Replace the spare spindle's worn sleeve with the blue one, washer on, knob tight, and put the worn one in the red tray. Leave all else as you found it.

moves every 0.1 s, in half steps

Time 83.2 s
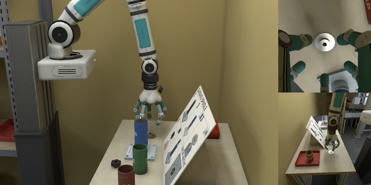C518 R505637582500600500507500400076t500454646i544486646m527537646r473537646l456486646e476477585

hold
hold
R499512498t500503500i497501500m498498500r501498500l503501500
R498526497t500506500i494502500m496495500r504495500l506502500
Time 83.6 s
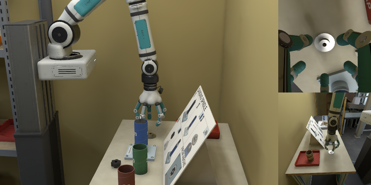C518 R505639582500600500507500400074t500456646i543486646m527536646r474536646l457486646e477478585

R498534497t500509500i491503500m494492500r505493500l509503500
R499534498t500510500i490503500m493491500r506491500l510503500
R497534499t500511500i489504500m493491500r506491500l511504500
R497532499t500511500i489504500m493491500r506491500l511504500
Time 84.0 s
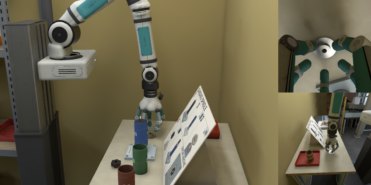C518 R505647582500600500507500400048t500468646i531490646m519526646r481526646l469490646e482484584

R497530499t500511500i489504500m493491500r507491500l511504500
R497530499t500511500i489503500m493490500r507491500l511503500
R499524498t500501499i498501499m499498499r501499499l502501499
R499516498t500505498i492503496m495493496r505494497l509503496
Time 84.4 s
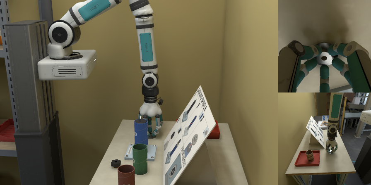C518 R505653582500600500507500400029t500478646i521493646m513518646r486519646l479493646e486490584

R497508499t500502500i498501500m499498500r501499500l502501500
R497504499t500502501i498500501m499498501r501499501l500500501
R499502498t500498501i502499501m501502501r499502501
Rt500503498i494502496m496495496r503495497l507502496
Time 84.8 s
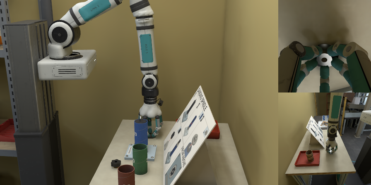C518 R505654582500600500507500400026t500479646i520494646m512516646r487518646l480494646e487491584

Rt500508495i488504493m493490493r507490493l513504493
Rt500509495i486504493m492489493r508488493l515504492
Rr508490494
Rt500508496
hold
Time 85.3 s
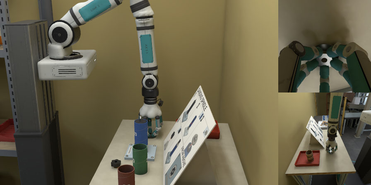C518 R505654582500600500507500400021t500481645i518494645m511514644r489515645l482495645e487491584

Ri487503493
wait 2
R497480499500498500500
R497458499500494500500
R499430498500482500500
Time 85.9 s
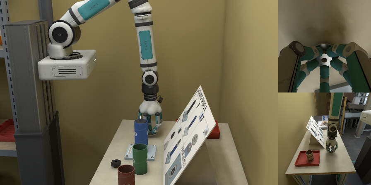C518 R505648582500600500511500401021t500481645i518494645m511514644r489515644l481495645e484488584

R498410497500470500500
R495398489500464500500t500509496i486504492m491490493r508490493l515503492
R492396477500462500500
R488400457500464500500
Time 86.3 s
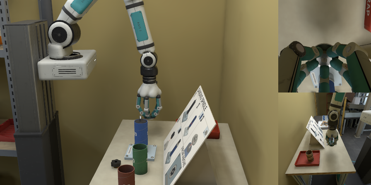C518 R504627579500600500537500407021t500481645i518494645m511514644r489515644l482494645e469471584

R486408440500468500500t500509495
R481424421501476502500
R476438408501482502500
R473450400498486501500
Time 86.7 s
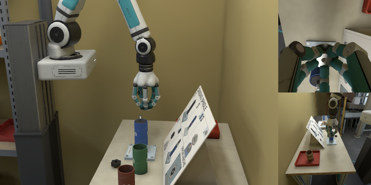C518 R500612562500600501552500415021t500481645i518494645m511514644r489515644l482494645e453461578

R473460395498488501500
R473472400498488501500
R476486408498484501500
R486506440498484501500
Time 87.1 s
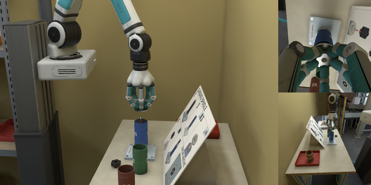C518 R495607542500600501561500421021t500481645i518494645m511514644r489515644l482494645e446459571

R494524473498486501500
R498520494498490501500
R499506498
R497500499499500498500
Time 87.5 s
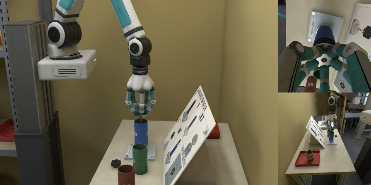C518 R495610540500600500566500424021t500481645i518494645m511514644r489515644l482494645e449461568

hold
R498498501
hold
Ri485503492r508491494
hold
